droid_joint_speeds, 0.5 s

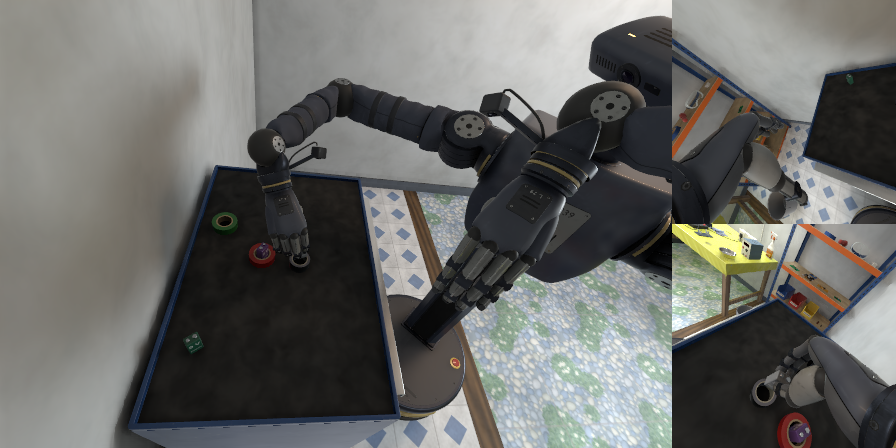R joints 60 81 -60 98 122 -70 -47, 447 -357 91, -15 15 -98, 50 87 5, 12, tips 15 34 124, 21 60 126, 3 60 126, -13 53 122, -27 55 109. L joints 136 8 -96 100 -82 84 -89, 434 -73 319, 0 0 -100, -100 0 0, 96, tips 15 12 123, 21 -106 124, 4 -106 125, -13 -107 122, -28 -104 102. Torso joints 756. Camera 766 -86 632, -58 -35 -73, -66 74 17

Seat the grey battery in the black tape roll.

[-0.07, 0.04, -0.03, 0.00, 0.03, 0.06, -0.06, 1.00, 0.000, 0.000, 0.000, 0.000, 0.000, 0.000, 0.000, 0.000, 0.000, 0.000, 0.000, 0.000, 0.000, 0.000, 0.000, 0.00, 0.00, 0.00, 0.00, 0.00, 0.00, 0.01, 0.00, 0.000, 0.000, 0.000, 0.000, 0.000, 0.000, 0.000, 0.000, 0.000, 0.000, 0.000, 0.000, 0.000, 0.000, 0.000, 0.000]
